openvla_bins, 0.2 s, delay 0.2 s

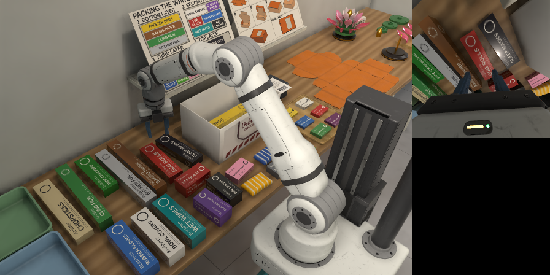R -169 -19 1271, 1 76 65, 96 -19 21, 50. Base. Camera 986, 0 -76 -65

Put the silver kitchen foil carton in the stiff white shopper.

101 154 120 128 106 108 115 128 128 128
